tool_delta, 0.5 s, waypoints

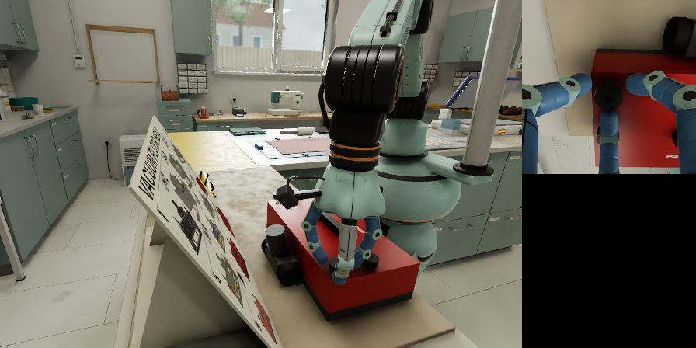R 118 250 335, 0 100 0, 19 0 98, 36, tips 0 -26 147, 22 13 146, -23 13 147. Base. Camera 353, 1 33 94, 100 -2 0

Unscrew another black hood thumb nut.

R500500500500500502491t500505500i496497500m504498500 B500500500
